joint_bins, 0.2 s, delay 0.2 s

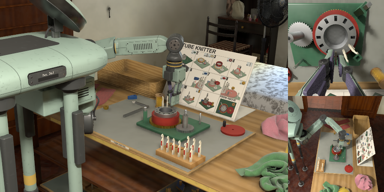R joints -49 113 78 101 66 96 -55, 697 -45 113, 0 0 -100, 0 100 0, 8. Torso joints 581. Base. Camera -648 -1124 763, 69 64 -34, 68 -73 1

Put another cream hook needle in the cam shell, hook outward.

130 136 119 116 120 139 137 18 128 128 128 128
